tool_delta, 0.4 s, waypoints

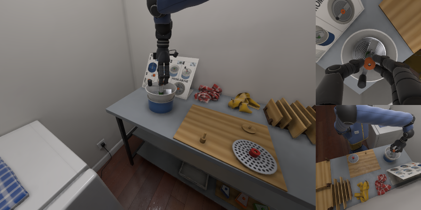R 21 244 592, -2 100 -1, 21 0 -98, 21, tips 0 -22 176, 15 19 177, -15 25 178. Base. Head 15 35. Camera 428, 0 58 82, 100 0 0

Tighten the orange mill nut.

R498502500502500576484t500521491i500488496m500483494 B500500501
